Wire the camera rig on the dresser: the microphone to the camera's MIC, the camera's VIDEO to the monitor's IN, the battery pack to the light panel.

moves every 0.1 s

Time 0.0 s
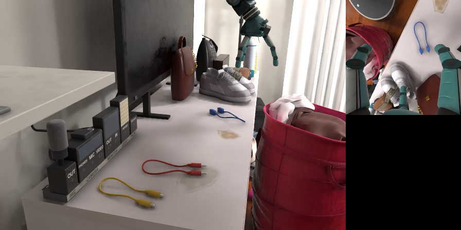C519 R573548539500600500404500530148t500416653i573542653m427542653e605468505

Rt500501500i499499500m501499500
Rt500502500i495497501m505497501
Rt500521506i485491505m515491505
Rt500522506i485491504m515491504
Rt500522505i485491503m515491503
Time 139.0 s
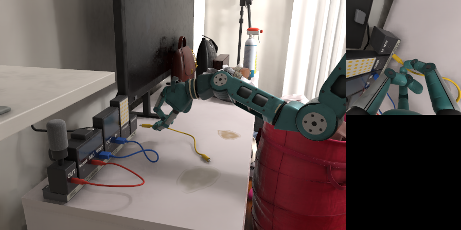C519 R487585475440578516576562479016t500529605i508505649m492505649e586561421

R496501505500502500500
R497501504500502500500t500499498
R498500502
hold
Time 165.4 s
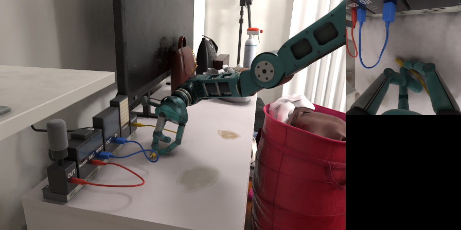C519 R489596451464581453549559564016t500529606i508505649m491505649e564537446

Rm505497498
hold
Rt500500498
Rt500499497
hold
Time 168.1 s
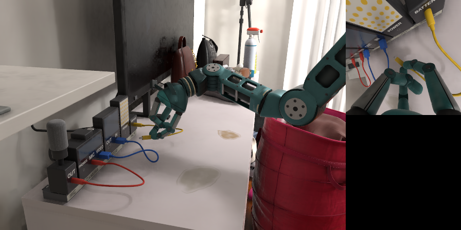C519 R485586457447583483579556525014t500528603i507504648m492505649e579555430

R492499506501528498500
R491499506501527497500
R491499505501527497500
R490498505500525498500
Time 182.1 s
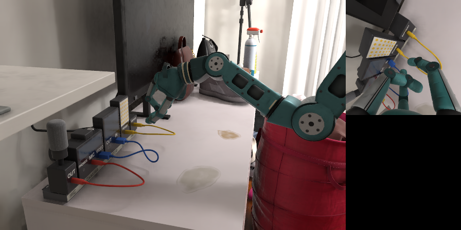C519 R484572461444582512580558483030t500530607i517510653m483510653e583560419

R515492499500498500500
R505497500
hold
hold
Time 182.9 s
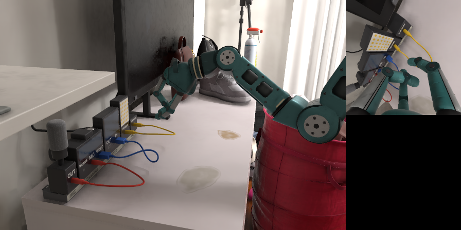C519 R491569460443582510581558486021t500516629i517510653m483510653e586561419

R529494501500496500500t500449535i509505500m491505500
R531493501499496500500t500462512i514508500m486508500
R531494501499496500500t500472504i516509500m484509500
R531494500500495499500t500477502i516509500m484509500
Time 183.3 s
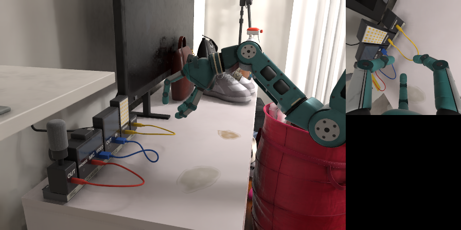C519 R504567461442582507581558490056t500465652i532519653m468519653e593564418

R531493500500495499500t500480501i516509500m484509500
R531493501500496500500t500480500i516509500m484509500
R529494501500496500500t500481500i517510500m483510500
R527495500500496499500t500481500i517510500m483510500
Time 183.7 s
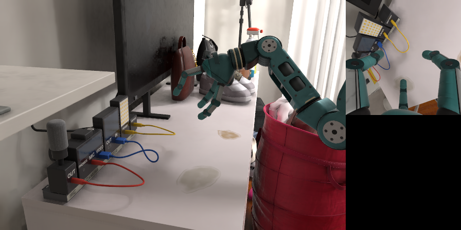C519 R517564461442581504581558496103t500440653i552530653m448530653e598565416

R523495500500497499500t500482499i517510499m483510499
R519496500499497499500t500485500i516509499m484509499
R512498500t500486500i514508499m486508499
R504499501500499500500
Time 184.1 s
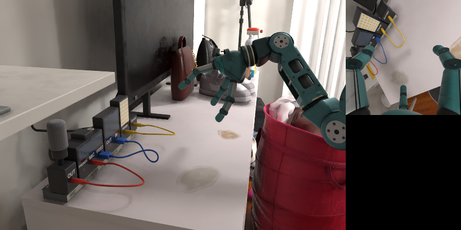C519 R524562461443582501582557498147t500419653i571541652m429541652e601565417

Rt500495500
R499500500t500497499
Rt500499500
hold
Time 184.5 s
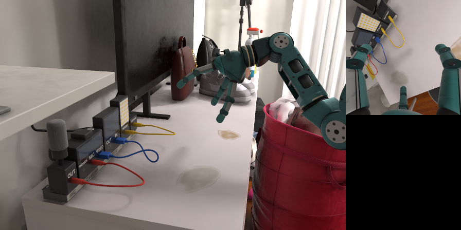C519 R523562461443582501582557499148t500415652i574542652m427542652e601565417

hold
hold
hold
hold
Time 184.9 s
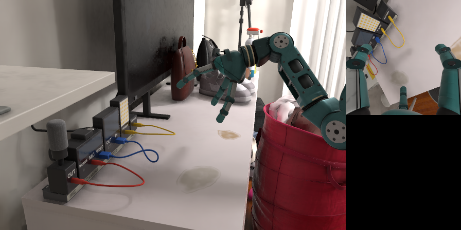C519 R523562461443582501582557498148t500416653i574542652m427542652e601565417

hold
hold
hold
hold
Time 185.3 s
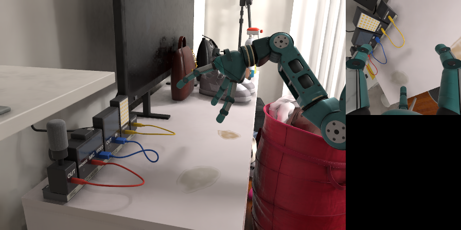C519 R523562461443582501582557498148t500416653i574542652m427542652e601565417

done
